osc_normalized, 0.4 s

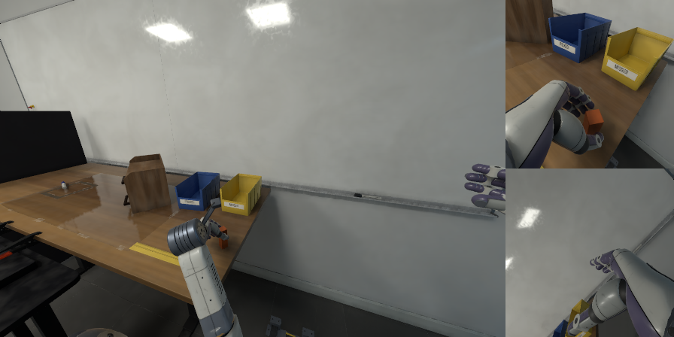R 496 -56 386, 17 98 6, 98 -17 8, 96, tips 15 -12 123, 21 106 124, 4 106 125, -13 107 122, -28 104 102. L 445 469 63, 68 -13 -72, -19 -98 0, 42, tips 15 -19 124, 21 -77 126, 4 -74 125, -12 -75 122, -27 -77 110. Base. Camera 122 59 485, 73 60 -32, 63 -77 0

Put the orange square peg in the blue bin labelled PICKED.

[0.000, 0.000, 0.000, 0.000, 0.000, 0.000, -1.00, 0.000, 0.000, 0.000, 0.000, 0.000, 0.000, 0.000, 0.000, 0.000, 0.000, 0.000, 0.000, 0.000, 0.000, 0.000, 0.000, 0.000, 0.000, 0.000, 0.000, 0.000, 0.84, 0.000, -0.057, 0.001, 0.000, 0.072, 0.001, 0.000, 0.054, 0.000, 0.000, 0.054, 0.000, 0.001, 0.057, -0.002, 0.000, 0.000, 0.000]
